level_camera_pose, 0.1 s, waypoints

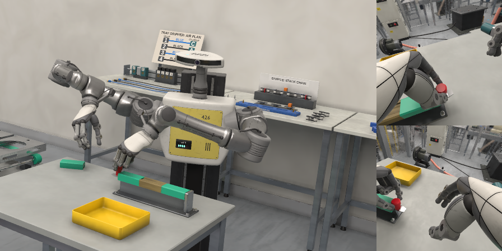R -302 550 1859, 36 91 -22, -51 0 -86, 55, tips 13 15 134, 26 87 135, 6 86 135, -11 43 72. L -193 599 1770, -36 91 21, 50 0 87, 10, tips 15 -32 134, 16 -68 135, 7 -47 73, -11 -44 64. Camera 693, 2 24 97, 100 -8 0
R424638715536591478449500414055t500500500i500500500m500500500r500500500 L452650692464591521550500587010t500500500i500500500m500500500r500500500

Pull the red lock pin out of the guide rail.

R424638715537590478449499414054t500501500r500500499 L452649693464591521550500587000t502478493i503520493m500500496r500499498
